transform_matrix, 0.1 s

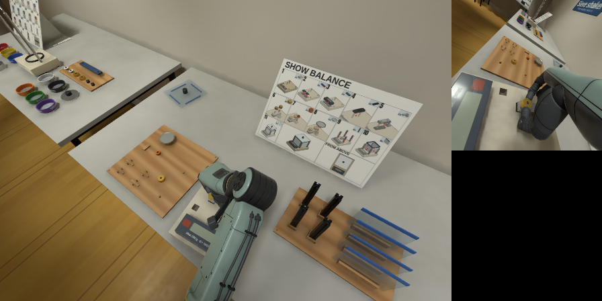R 479 334 51, -1 5 -100, -1 100 5, 7, tips 22 37 128, 25 74 131, 8 54 76, -13 52 67. Base. Camera 347 68 661, 34 50 -79, 80 -60 -3
matrix: -1.000 -0.012 -0.014 0.479 -0.013 0.999 0.053 0.334 0.014 0.053 -0.998 0.051; gripper: 0.007; thumb: 0.022 0.037 0.128; index: 0.025 0.074 0.131; middle: 0.008 0.054 0.076; ring: -0.013 0.052 0.067
base: 0.000 0.000 0.000

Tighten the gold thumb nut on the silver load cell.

matrix: -1.000 0.023 -0.017 0.479 0.022 0.998 0.054 0.335 0.018 0.054 -0.998 0.051; gripper: 0.000; thumb: 0.025 0.058 0.118; index: 0.028 0.054 0.119; ring: -0.013 0.052 0.068
